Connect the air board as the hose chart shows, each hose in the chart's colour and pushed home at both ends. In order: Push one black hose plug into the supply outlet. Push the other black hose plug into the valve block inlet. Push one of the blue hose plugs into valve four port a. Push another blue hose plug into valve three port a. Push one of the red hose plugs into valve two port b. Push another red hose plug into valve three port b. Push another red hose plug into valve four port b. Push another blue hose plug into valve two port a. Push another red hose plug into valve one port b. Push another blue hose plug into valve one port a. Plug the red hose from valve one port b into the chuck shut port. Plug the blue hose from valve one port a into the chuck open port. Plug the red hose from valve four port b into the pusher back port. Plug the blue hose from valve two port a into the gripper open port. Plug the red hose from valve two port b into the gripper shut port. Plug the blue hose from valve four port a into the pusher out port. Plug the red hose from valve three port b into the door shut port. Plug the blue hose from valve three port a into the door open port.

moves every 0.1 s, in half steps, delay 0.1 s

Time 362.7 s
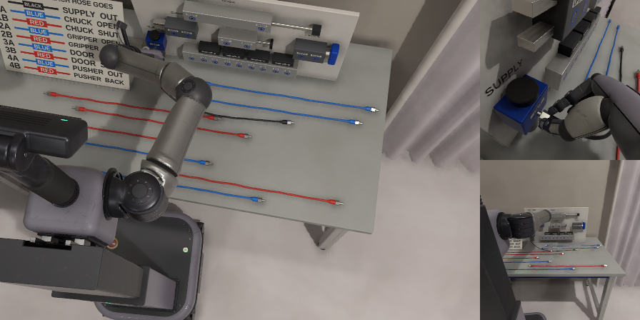C572 R431846450495581558597517485007t515521605i514546606m505537558r492534552e468788387

Rt498493500i499520497m500500503
Rt499499500i500509499m500500502r500499503
Rt499504500i500499500m500500502
Rt499505500
hold
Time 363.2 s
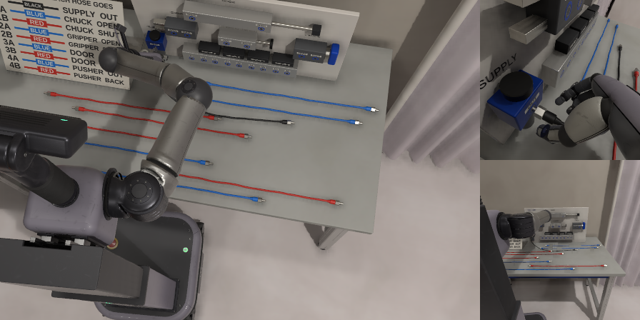C572 R430847449495581558597517485020t513516604i513562605m505537562r492533555e468788387

R496498500
R491498499
R489500498t500505500i500496500
hold
Rt500505500i500495500
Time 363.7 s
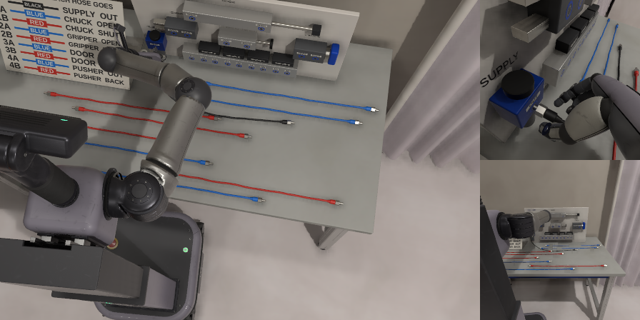C572 R429847449495581558597517485014t512521605i513559605m505536562r492533555e467788388

R498498499t500504500i500495500
Rt500504500i500495500
Rt500505500i500495500
Rt500505500i501495500
Rt500505500i501495500
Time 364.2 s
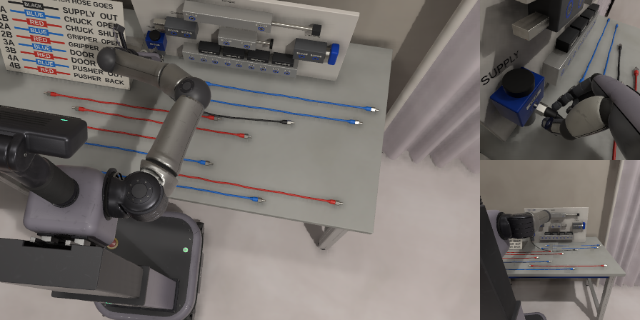C572 R429847449495581558597517485004t513527605i513552605m505537562r492533555e467788388

Rt501506498i501494498
Rt502519492i503482492m500500498r500501498
Rt504530485i506472484m500500497r500500497
Rt504532483i506469482
Rt504532483m500500497r500500498
